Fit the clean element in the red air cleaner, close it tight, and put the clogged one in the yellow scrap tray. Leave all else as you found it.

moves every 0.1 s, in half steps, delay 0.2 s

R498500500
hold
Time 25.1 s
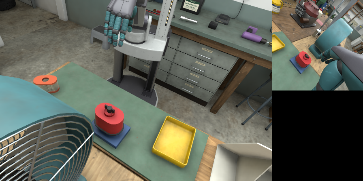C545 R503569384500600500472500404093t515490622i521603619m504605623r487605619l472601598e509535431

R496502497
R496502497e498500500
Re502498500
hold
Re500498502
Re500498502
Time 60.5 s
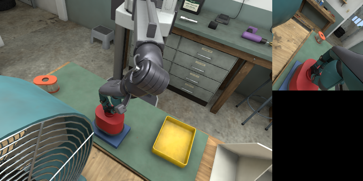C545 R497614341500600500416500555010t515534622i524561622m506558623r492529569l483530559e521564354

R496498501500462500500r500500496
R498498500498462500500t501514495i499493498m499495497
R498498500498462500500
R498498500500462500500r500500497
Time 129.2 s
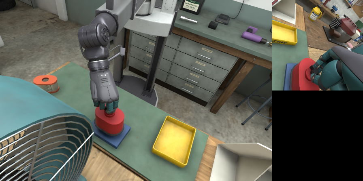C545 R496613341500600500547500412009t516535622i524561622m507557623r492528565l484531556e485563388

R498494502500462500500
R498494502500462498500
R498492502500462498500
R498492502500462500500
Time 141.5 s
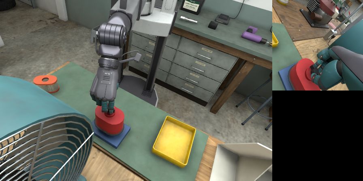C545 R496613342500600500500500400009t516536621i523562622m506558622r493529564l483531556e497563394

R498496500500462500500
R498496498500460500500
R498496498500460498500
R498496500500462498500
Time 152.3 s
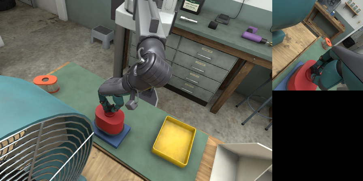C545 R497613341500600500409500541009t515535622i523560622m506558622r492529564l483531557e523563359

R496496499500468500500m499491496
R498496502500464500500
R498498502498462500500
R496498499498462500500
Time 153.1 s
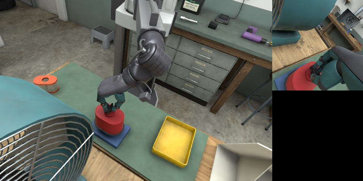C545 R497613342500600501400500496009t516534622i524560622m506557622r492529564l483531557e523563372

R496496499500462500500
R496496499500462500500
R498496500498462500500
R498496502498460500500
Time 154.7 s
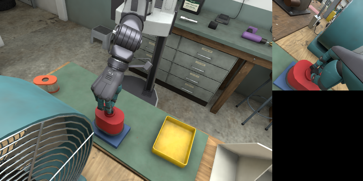C545 R496613342500600500459500409009t516535622i524561623m506557622r492529564l483531557e506563394

R498494500500462498500
R498494500500462498500t499519492i498490497
R498494500500462498500
R498494500498462498500
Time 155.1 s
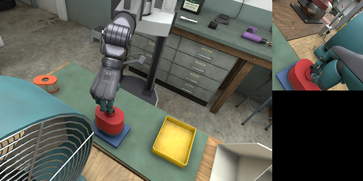C545 R496612342500600500486500401009t516535622i524561623m506557622r492529564l483531557e499563394

R496494501500460498500
R496494501500460500500
R498494500500462500500
R498494500500462498500
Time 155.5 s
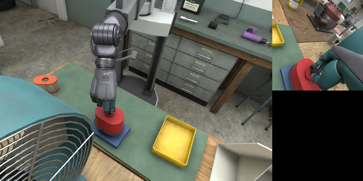C545 R496612342500600500510500401009t516536621i524561623m506557622r492529564l483531557e494563393

R498494500500462498500
R498494500500462498500
R498494502500462498500
R498494502500460498500
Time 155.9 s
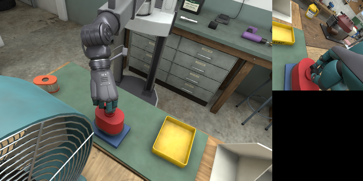C545 R496612341500600500540500409009t516536621i524561623m506557622r492529564l483531557e486563389

R498494502500460498500
R498494500500462498500
R498494500502462498500
R498494500502462500500
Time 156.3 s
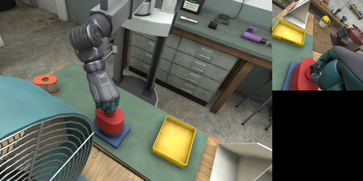C545 R496612341500600499564499423009t515536621i524562623m506558623r492529564l483531557e481563384

R498494500500462500500
R498494502500462498500
R498494502502460498500
R498494502502464498500
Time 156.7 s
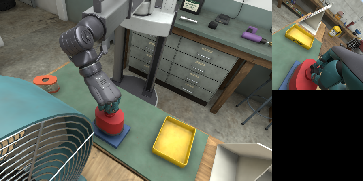C545 R496612341500600499583500444009t515536621i524562623m506558623r492529564l483531557e477563377

R498492502500474500500t499517493
R498492502500484500500
hold
hold
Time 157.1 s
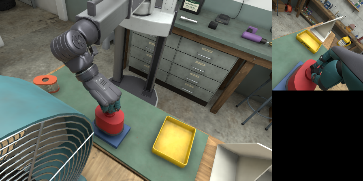C545 R496612341500600499593500463009t515536621i524562623m506558623r492529564l483531557e475563372

Rt500513495i498491498m500492496
Rt500504499i499497500m500497499r500500499
Rt500499500i500501500m500501500r499500500
Rr499500500
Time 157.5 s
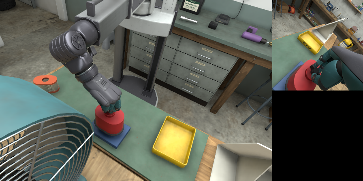C545 R496612341500600499594500465009t515536621i524562623m506559623r492529564l483531557e475563372

Rt500499500i500501500r500500499
Ri500501500m500500499r500500499
Rt500497500i500505500m500502499
Rt500493500i500507499m500508499r500500503l500500504
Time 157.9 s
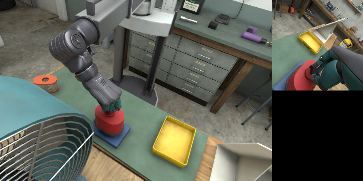C545 R496612341500600500594500465013t515535622i524564623m506561623r492529564l483531557e475562372

Rt500489500i500510499m500512499r500501506l500500505
R500500500500498500500t500488500i500511499m500514499l500500506
Rt500488500i500512500m500511500l500501508
R498500500t500488500i500511500m500510500r499501503l500501505
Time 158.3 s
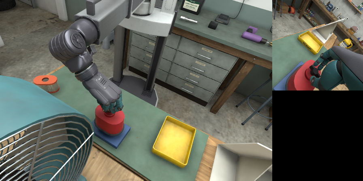C545 R496611341500600500594500465034t515525622i524575623m506573622r492529570l482531561e475562372

Rm500506501r499501503l500502504
Ri500502500r499501503l500501502
R500500500500502500500r500501503l500501502
R500504500500512500500i499498500r500501503l500500502
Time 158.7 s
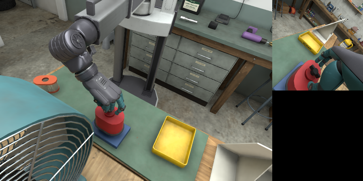C545 R496611341500600500594500466055t515513622i524585623m506582623r491531574l482532566e475562371

R502506502500526500500
R502504502500544500500r500500502l501500503
R500500502500558500500
R498500500500564500500
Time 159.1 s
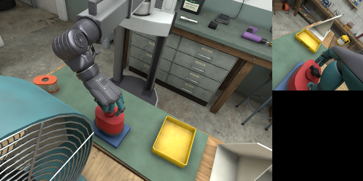C545 R496613341500600500586500449055t515513622i523583623m506583623r491532577l482532569e477563376

R498500500500566500500
R498500500500568500500
R498498500498568500500
R500498500498568502500
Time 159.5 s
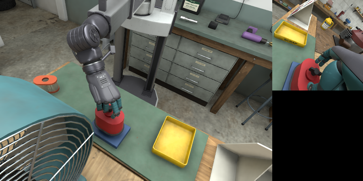C545 R496613342500600501554501416055t515513622i523583623m506583623r491531578l482532570e484563387

R500500500500566502500
R498500500500566500500
R498498500500568500500
R500498500500568502500
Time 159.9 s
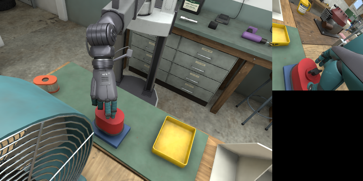C545 R496613342501600501508500400055t515513622i523583623m506583623r491531578l482532570e494563393

R500500500500568502500
R498500500500568502500
R498500500500566502500
R498498498500566502500
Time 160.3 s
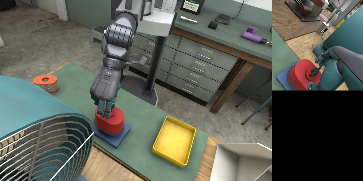C545 R496613342501600500460501408055t515513622i523583623m506583623r491531578l482532570e506563393

R498498498502568502500
R498500498502568502500
R498500498502568500500
R498500500502568500500
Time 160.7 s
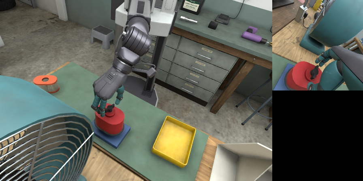C545 R496612342501600500426500433055t515513622i523583623m506583623r491531578l482532570e513563389

R496500499502568500500
R496500499502568502500
R498498498502568502500
R498500500502568500500
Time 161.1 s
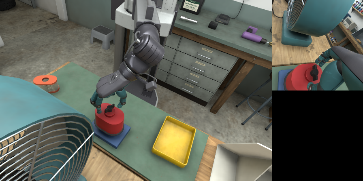C545 R496612342500600499402500481055t515513622i523583623m506583623r491531578l482532570e522563376

R498500500502566500500
R498500500502554500500
R498498500502542500500
R498500500502530498500
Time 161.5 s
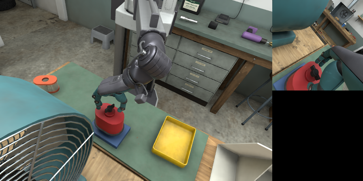C545 R496612342500600499403500525055t515513622i523583623m506583623r491531578l482532570e523563363

R498500500502520498500
R498500500502510500500
R498498500500504500500
hold
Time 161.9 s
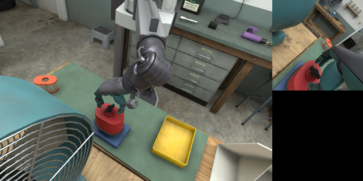C545 R496612342500600500409500541055t515513622i523583623m506583623r491531578l482532570e523563359

hold
Rt500501500i500496500m500498500
Rt500504500i500493500m500495500
Rm500495500
Rt500504500i500494500m500495500
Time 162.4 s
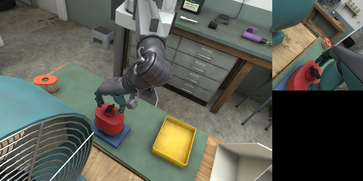C545 R497612342500600500409500541051t515514622i523580623m506581623r491531578l482532570e523563359

Ri500495500m500495500
Rm500495500
Rt500502500i500497500m500495500
Rt500503500i500497500m500495500
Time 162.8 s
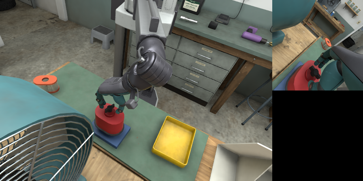C545 R497612342500600500409500541041t515518622i523573623m506574623r491531578l482532570e523563359

Rt500504500m500495500
Rt500505500i500497500m500495500
Rt500505500i500497500m500495500
Rt500505500m500495500
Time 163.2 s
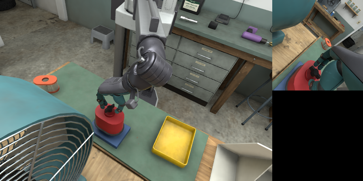C545 R497612342500600500409500541032t515521622i523570623m506568623r491531578l482532570e523563359

Rt500505500i501497500m500495500
Rt500505500i501497500m500495500
Rt500505500i500497500m500495500
Rt500505500i500497500m500495500
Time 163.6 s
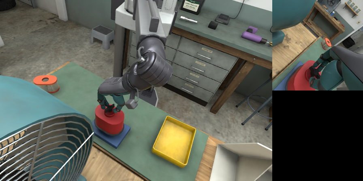C545 R497612342500600500409500541022t515527622i524566623m506562623r491531578l482532570e523563359

Rt500505500i500497500m500495500
Rt500505500i500497500m500499500
Rt499500500i500497500
Ri500497499
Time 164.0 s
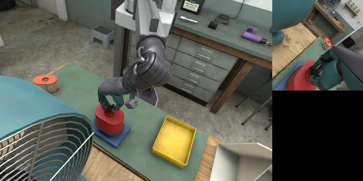C545 R496612342500600500409500541014t515532622i524563623m506558624r491531578l482532570e523563359

Ri500496499
hold
Rt501506498i499501500m500496498
R498500500t502514496i499498500m500492497r500499496l501500498
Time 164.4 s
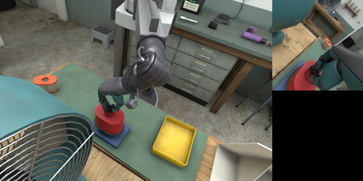C545 R496612342500600500409500541013t515531622i524560622m506559623r491531578l482532570e523563359

Rt502520493i498494499m499490496l501499496
Ri499492498r500499496l502499496
Rt502518493i499491498m499489495r500499496l502499496
Rt502518493r500499496l501500496
Rt502519493r500499496l501499496
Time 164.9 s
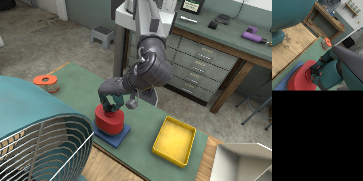C545 R497612341500600500409500541009t515534622i524560622m506557623r492530574l483531565e523563359

Rr500499496l501499496
Rr500499496l501500496
R498500500500498500500t502520492r500499496l500500497
R498500500500492500500t502521491r500499496
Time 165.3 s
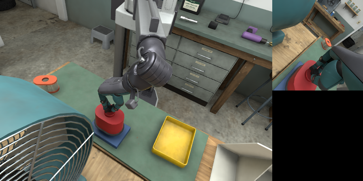C545 R497612342500600500409500541009t515534622i524559622m506557623r492529570l484530560e523563359

R496498499500484500500i498492497r500500496l500500498
R496498499500474500500r500500496l500501499
R496498499500466500500
R496498499500462500500
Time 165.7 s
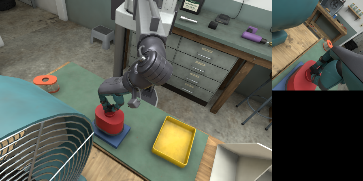C545 R497612342500600500405500531009t515534622i523560622m506556623r492528566l483531557e523563361

R496498499500462500500
R496498501500462500500
R496498501498462500500
R496498499498460500500
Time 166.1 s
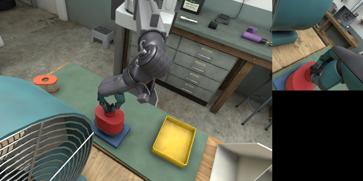C545 R497612342500600501400500504009t515534622i523560622m506556623r492528565l483531557e524563369

R496498499500460500500
R496496499500462500500
R496496499498462500500
R496496501498462500500
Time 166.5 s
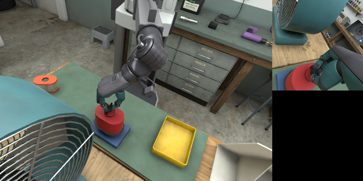C545 R496612342500600501403500476009t516534622i523560622m506556623r492528565l483531557e522563377

R496496501500462500500
R496496499500462500500t500520492i499490498r500501498
R498498500498462498500
R498496500498462498500
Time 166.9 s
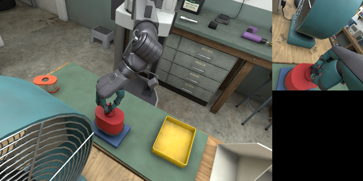C545 R496612342500600501413500450009t516534622i523560622m506556623r492529565l483531557e519563384

R496496499500462500500
R496498499500460500500
R498498502498460500500
R498496502498462500500
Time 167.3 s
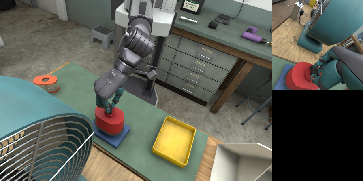C545 R496612342500600501431500428009t515534622i524559622m506556623r492529564l483531557e514563389

R498496502500462500500
R498498502500462498500
R496498501500462498500t499520492m500491496
R496496501500462498500
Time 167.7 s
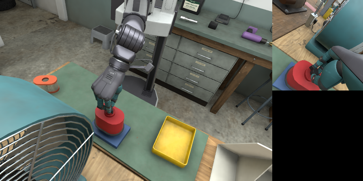C545 R496612342500600500453500412008t515534622i524560622m506556623r492529564l483531557e508563393

R496496501500462500500
R496496501498462500500
R498498502498462498500
R498496502500460498500
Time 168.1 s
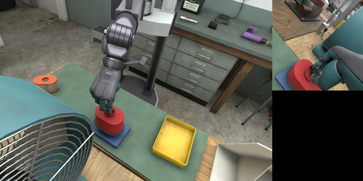C545 R496612342499600500479500402008t515534622i524560622m507557623r492529564l483531557e502563394

R498496502500460498500
R496498499500462498500
R496500499500462498500
R498500500500462500500
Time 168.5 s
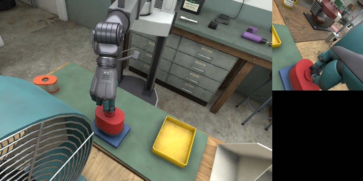C545 R496612341500600499507499400008t513535622i524559622m507557623r492529564l483531557e495562394

R498500502502462500500
R498502502502462498500t503519492m499489495
R498502500502460498500
R498502500500460498500
